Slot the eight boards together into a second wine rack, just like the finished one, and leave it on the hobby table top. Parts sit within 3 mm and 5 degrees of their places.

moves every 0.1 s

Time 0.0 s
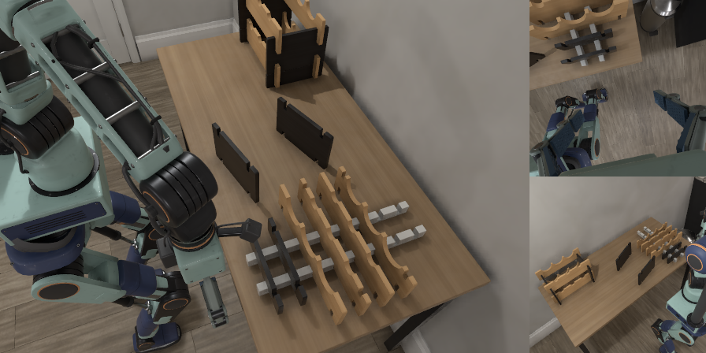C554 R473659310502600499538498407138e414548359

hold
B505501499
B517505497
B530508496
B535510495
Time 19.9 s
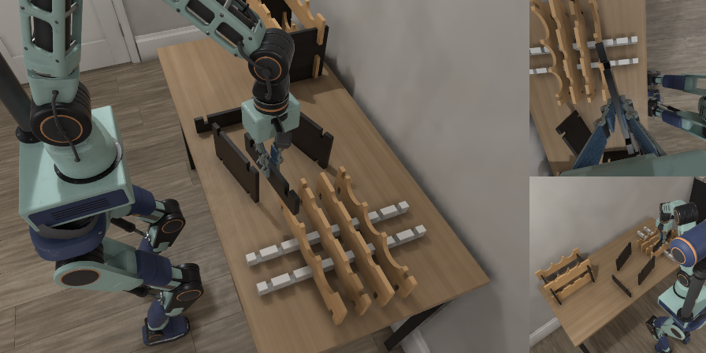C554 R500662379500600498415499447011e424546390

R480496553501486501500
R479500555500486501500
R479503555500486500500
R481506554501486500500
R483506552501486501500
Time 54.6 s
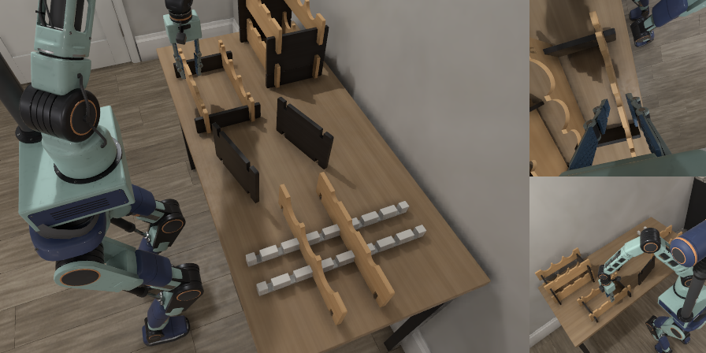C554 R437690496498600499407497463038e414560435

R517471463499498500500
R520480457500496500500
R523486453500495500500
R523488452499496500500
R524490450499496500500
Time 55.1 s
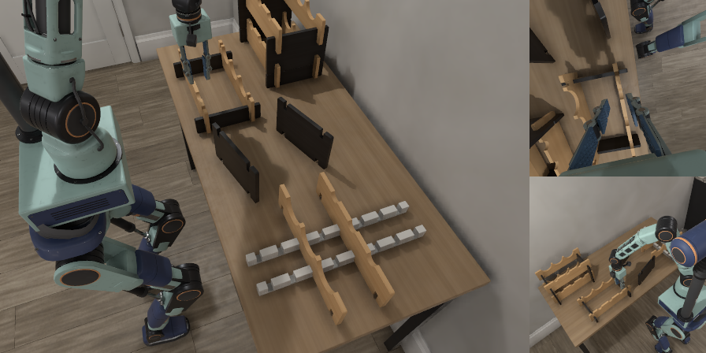C554 R449679473498600499409498458038e414550417

R524492450499495500500
R525494450499495500500
R523495451499495500500
R523495451499495500500
R522494452499496500500
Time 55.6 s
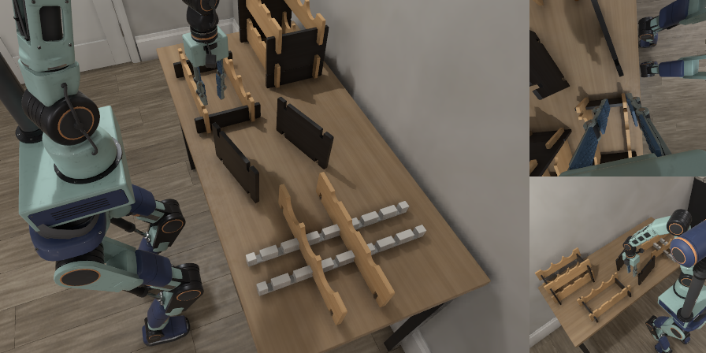C554 R462675447498600499414498449038e414545403

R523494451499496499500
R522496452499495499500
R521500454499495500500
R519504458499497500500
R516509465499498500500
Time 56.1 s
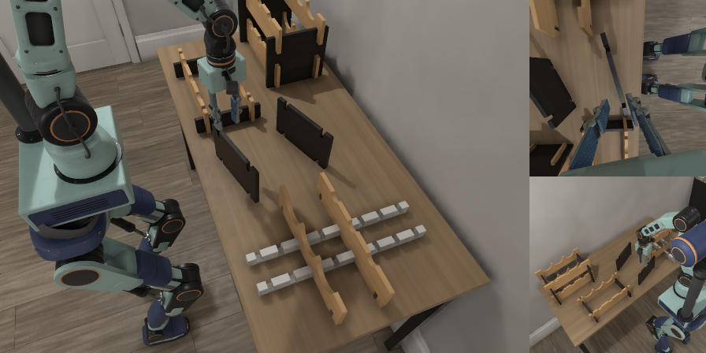C554 R474674422499600499418498443038e414544395

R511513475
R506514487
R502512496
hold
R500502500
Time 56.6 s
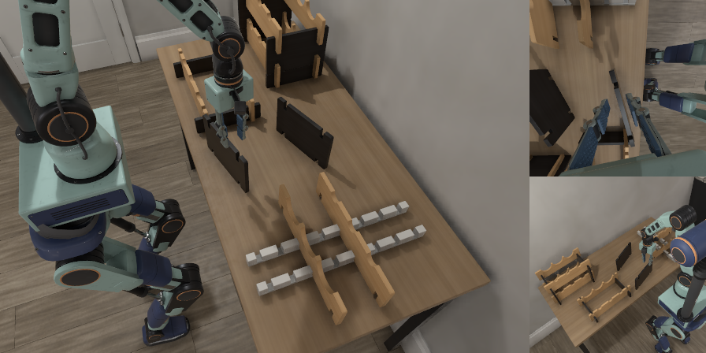C554 R477680415498600498419498442038e420546396

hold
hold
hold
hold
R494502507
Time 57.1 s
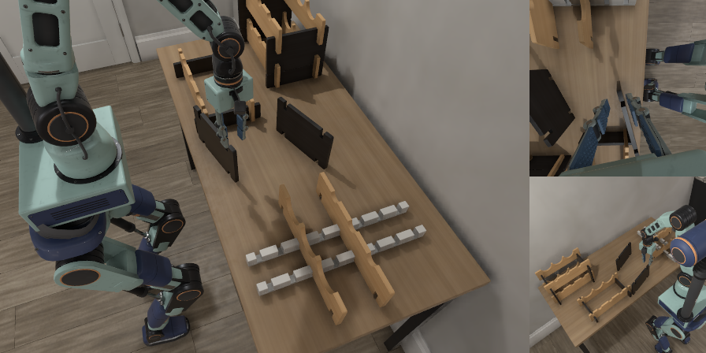C554 R477680415499600498419498442038e420546396

R487504515
R479506525500500499500
R474508532
R472512534
R475516530
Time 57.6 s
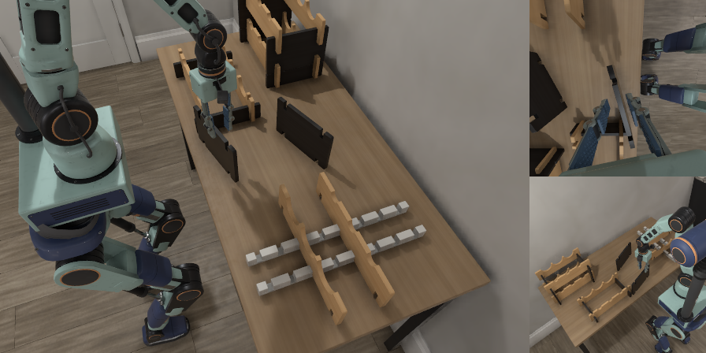C554 R466684428500600498419499442038e417546400

R484522518
R495525505
R500522499
R500515499
R500507500
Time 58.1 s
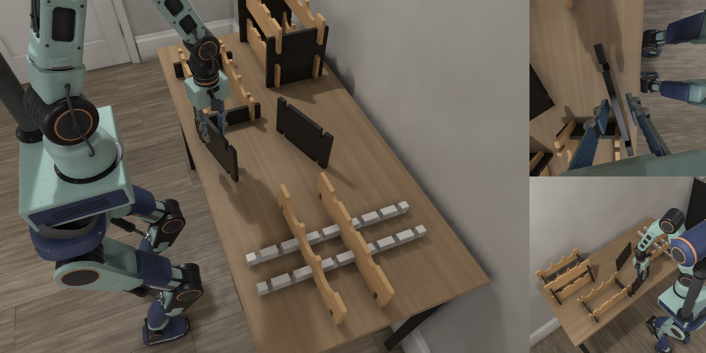C554 R462695432499600498419498442038e423549408

hold
hold
hold
R500500500500499500462
hold
R500500500500500500500
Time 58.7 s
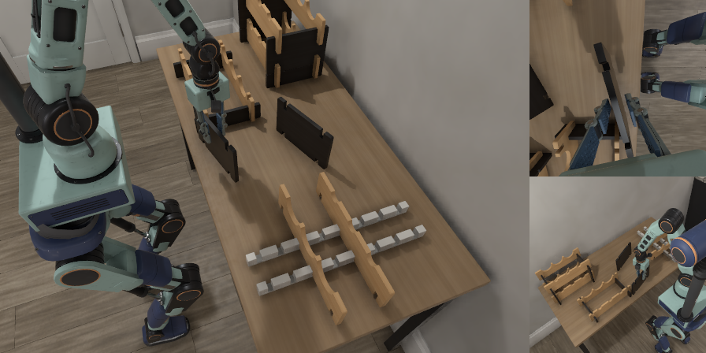C554 R462696432499600498419498441030e424550408

hold
hold
hold
hold
hold
